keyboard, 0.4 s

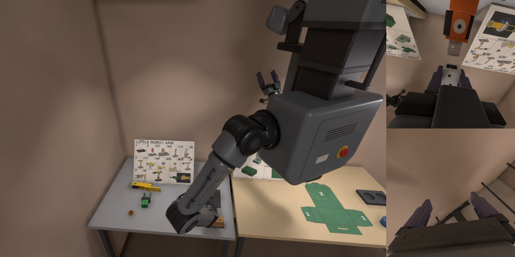R 422 282 1127, -27 -73 63, -92 0 -40, 94. L 81 834 861, 8 3 100, -100 -1 8, 38. Base. Camera 1017, 0 50 87, 100 -1 0

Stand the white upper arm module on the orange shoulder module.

L> d4 f14 w1 i1 x10
